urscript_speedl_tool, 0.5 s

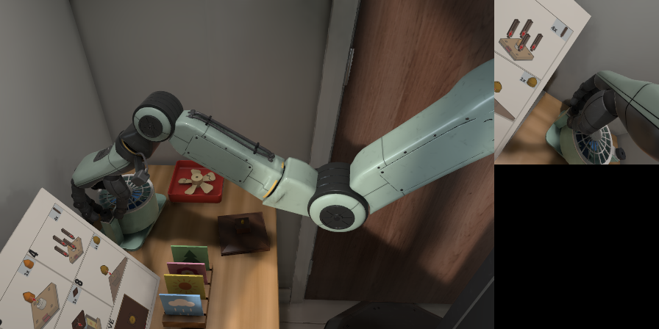R -291 561 508, -7 100 -2, -100 -7 5, 27, tips 19 33 149, 31 79 150, 9 79 150, -13 48 79. Base. Camera 1426, 0 65 76, 100 0 0

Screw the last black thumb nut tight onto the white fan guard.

speedl(in_tool([0.000, 0.002, 0.000, 0.00, 0.00, -1.24]), a=5)
rq_move(195)
set_thumb([0.000, 0.000, 0.000])
set_index([0.000, 0.000, 0.000])
set_middle([0.000, 0.000, 0.000])
set_ring([0.000, 0.000, 0.000])
set_base([0.000, 0.000, 0.000])
